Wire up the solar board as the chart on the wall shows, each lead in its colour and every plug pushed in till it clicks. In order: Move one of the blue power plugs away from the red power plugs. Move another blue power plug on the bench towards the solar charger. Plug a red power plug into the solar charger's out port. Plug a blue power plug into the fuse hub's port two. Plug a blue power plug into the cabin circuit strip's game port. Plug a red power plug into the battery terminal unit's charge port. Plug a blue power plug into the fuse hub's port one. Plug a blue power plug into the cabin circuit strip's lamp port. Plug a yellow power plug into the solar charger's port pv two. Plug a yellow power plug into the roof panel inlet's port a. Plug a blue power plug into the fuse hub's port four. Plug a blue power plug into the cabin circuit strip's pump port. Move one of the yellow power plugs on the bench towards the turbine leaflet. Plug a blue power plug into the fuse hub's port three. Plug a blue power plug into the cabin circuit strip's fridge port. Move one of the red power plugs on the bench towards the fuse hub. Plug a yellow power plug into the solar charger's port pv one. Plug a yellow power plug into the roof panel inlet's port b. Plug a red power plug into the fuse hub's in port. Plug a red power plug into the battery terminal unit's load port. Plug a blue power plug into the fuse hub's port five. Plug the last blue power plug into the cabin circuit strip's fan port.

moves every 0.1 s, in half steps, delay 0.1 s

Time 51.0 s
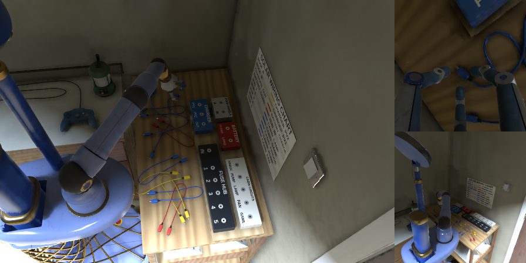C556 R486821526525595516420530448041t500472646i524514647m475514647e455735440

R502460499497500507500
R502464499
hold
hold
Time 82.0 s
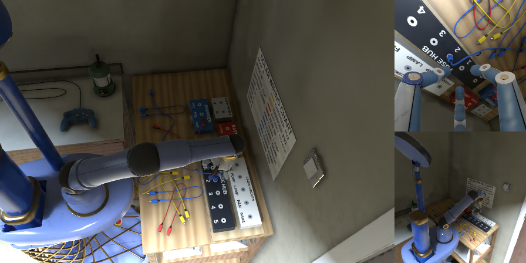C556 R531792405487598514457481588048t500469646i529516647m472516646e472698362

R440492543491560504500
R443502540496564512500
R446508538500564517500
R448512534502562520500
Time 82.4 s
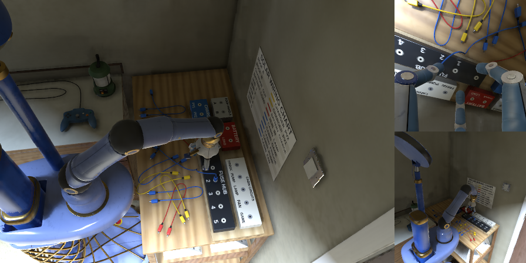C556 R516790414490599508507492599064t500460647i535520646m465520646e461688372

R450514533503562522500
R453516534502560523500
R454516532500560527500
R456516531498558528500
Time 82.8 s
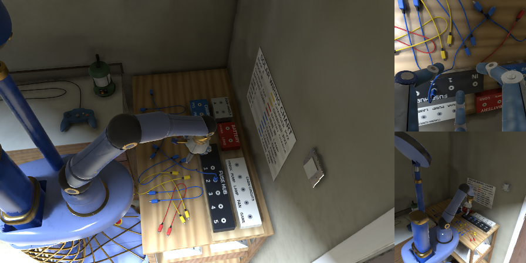C556 R505793422480597516552497585064t500460647i535520646m465520646e461687375

R456518531498558528500
R454518532498556531500
R453518531494556533500
R453520531493554535500
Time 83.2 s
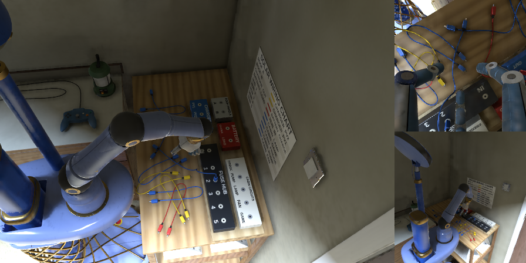C556 R496796428469592524580512559064t500460647i535520646m465520646e462689377

R456520531491554536500
R454522532489552537500
R450524533489550540500
R448524534487550541500
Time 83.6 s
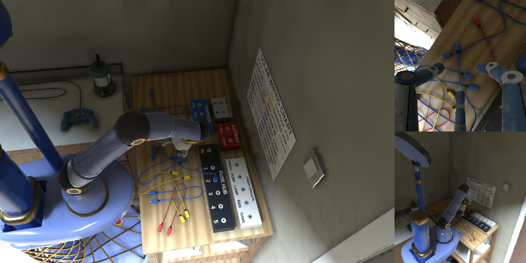C556 R484801436455583533589542516064t500460647i535520646m465520646e466693381

R447528535484548540500
R445534539483544542500
R443540540484542543500
R452550532483536539500
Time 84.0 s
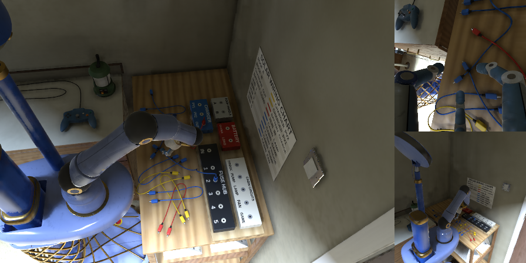C556 R472807445444572541571567479064t500460647i535520646m465520646e472699386

R465558523485528530500
R480554514493518517500
R490542507
R496522501500502500500
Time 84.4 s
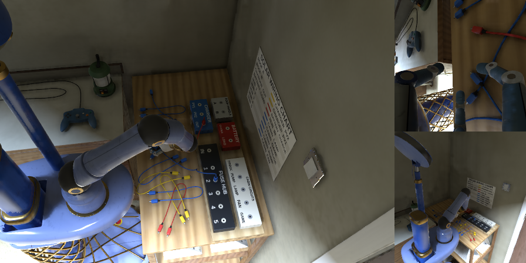C556 R465819450438564546551577462064t500460647i535520646m465520646e479709389

hold
hold
hold
hold
R498504501498500497500t500503500i498499500m502499500
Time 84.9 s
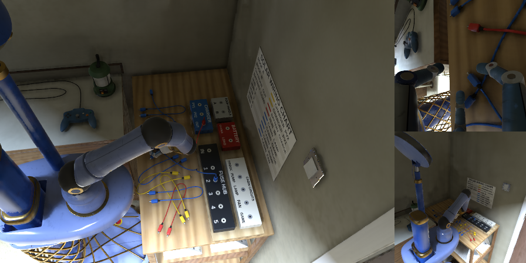C556 R464820450438564546551577462064t500460647i535520646m465520646e479709389

R496506505495500493500t500509500i493496500m507496500
R493508507494500492500t500513500i490494500m510494500
R493508507494500492500t500513499i490494500m510494500
R493508505494500492500t500511500i490494500m510494500
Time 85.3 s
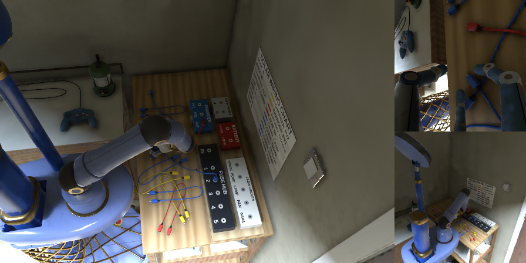C556 R464822451441568544554573459050t500468647i529517646m471517646e478708391

R493508505494500492500t500505500i494497500m506497500
R496512505t500504500i496498500m504498500
R498516501i498499499
R502516499t500506498i493496497m507496497
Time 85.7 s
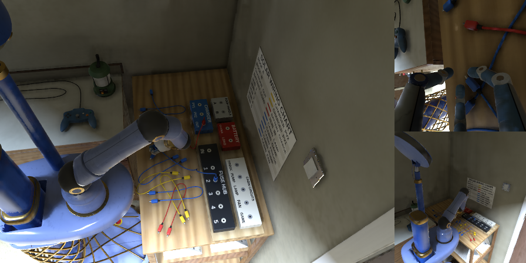C556 R462825452444572541558569457029t500479647i520512646m480512646e477708393

R500512500499500498500t500501500i499499500m501499500
R500506500t500504498i495497498m505497498
R500502500t500506498i492495497m508496497
Rt500498501i501501502m499502502
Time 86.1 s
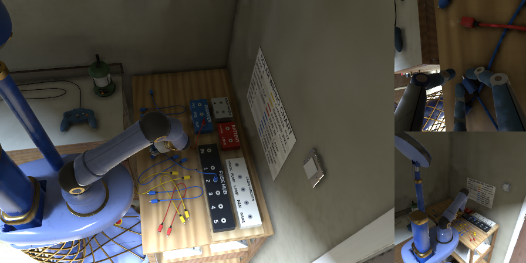C556 R463827452445573541558569456019t500483645i515509645m484508645e477709394

Rt500495502m496503503
Ri505503503m495504503
Ri502501501m496503502
Ri501500500m497503501
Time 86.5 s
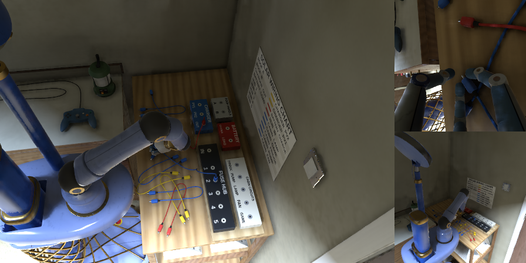C556 R463827452445573541558569456024t500480646i517510647m483509647e477709394

R500498500
R503498498m500502500
R509498491m501500499
R514500488m502499499
